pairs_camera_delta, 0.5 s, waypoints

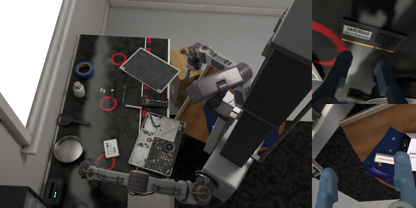R 192 -172 1636, -4 53 85, 58 -68 45, 72. L -328 315 1515, -9 14 99, -99 8 -10, 30. Base. Camera 1491, 4 -53 -85

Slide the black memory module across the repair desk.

R: position x=+0 y=+0 z=+0 | L: position x=+0 y=+5 z=+12 rotation rx=+0.4 ry=+0.5 rz=+0.3 | base forward=+0 left=+0 turn_left=+0.0
